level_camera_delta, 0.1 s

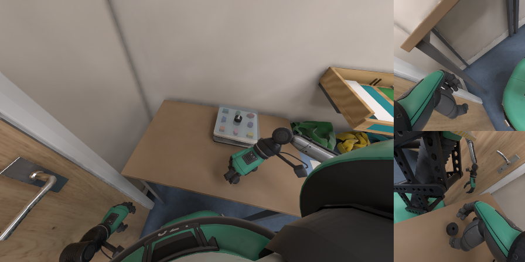R 170 502 182, -1 100 0, -93 -1 -38, 53, tips 15 13 125, 23 80 125, 7 80 125, -10 41 66, -22 39 59. L -289 707 61, -1 100 0, -21 -1 -98, 40, tips 15 -19 125, 21 -74 125, 4 -74 125, -12 -75 122, -27 -77 109. Base. Camera 1351, 2 78 63, 100 -2 0

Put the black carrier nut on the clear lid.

R498513501500500500499t500500500i500500500r500500500l500500500 L500500500t501500499i500500500m500499500r500500500l500500500
